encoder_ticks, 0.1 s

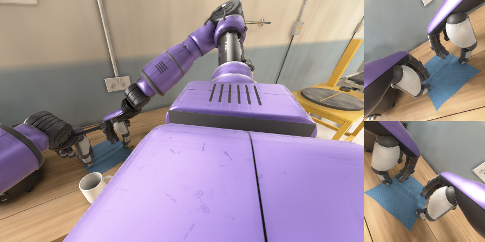R joints 1 117 -20 134 47 -38 89, 584 -594 888, 2 6 -100, 97 -26 1, 59, tips 26 39 218, 42 124 219, 12 125 220, -17 71 116, -38 69 105. L joints 90 -21 -91 68 55 -65 59, 653 -442 886, -3 -5 -100, -80 60 -1, 24, tips 27 -57 217, 41 -107 219, 11 -108 218, -17 -71 113, -37 -69 102. Torso joints 398. Camera 86 -85 1453, 22 -80 -56, -96 -28 1
2063,3377,1822,3572,2587,1613,3056,59,26,39,218,42,124,219,12,125,220,-17,71,116,-38,69,105,3071,1811,1016,2819,2679,1307,2724,24,27,-57,217,41,-107,219,11,-108,218,-17,-71,113,-37,-69,102,398

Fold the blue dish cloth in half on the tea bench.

2058,3373,1825,3573,2579,1608,3055,59,26,39,218,42,124,219,12,126,220,-17,71,116,-37,69,105,3068,1812,1013,2819,2672,1314,2723,30,26,-54,218,41,-111,220,11,-111,220,-17,-70,116,-37,-69,104,398
